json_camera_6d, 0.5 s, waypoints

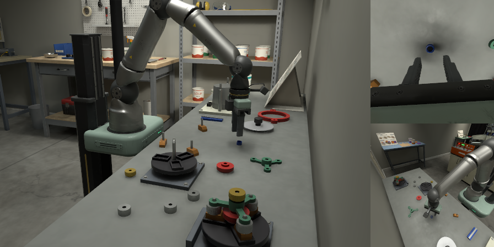R 184 25 1122, -1 95 30, 19 30 -94, 41. Base. Camera 1271, 0 -95 -30
{"arm": {"position": [0.184, 0.025, 1.122], "rotation": [0.983, -0.051, 0.179, 0.186, 0.296, -0.937], "gripper": 0.041}, "base": [0.000, 0.000, 0.000]}

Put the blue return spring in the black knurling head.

{"arm": {"position": [0.196, 0.035, 1.131], "rotation": [0.983, -0.056, 0.176, 0.185, 0.295, -0.938], "gripper": 0.041}, "base": [0.000, 0.000, 0.000]}
